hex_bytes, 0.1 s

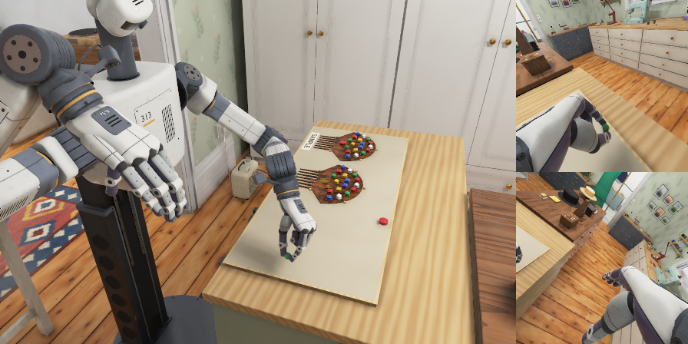R -174 317 469, 0 100 0, 93 0 -38, 96, tips 15 -12 123, 21 106 124, 4 106 125, -13 107 122, -28 104 102. L 48 688 741, -29 90 -32, -74 0 67, 3, tips 15 -35 124, 16 -61 125, 7 -44 65, -10 -41 58, -21 -41 53. Base. Camera 759, -2 52 86, 100 4 0

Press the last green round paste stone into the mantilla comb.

8008008008008008000008008008008008008008008008008008008008008008007C980C8037F78BF804FFF800800800800800800800800800800800800800800800800800800
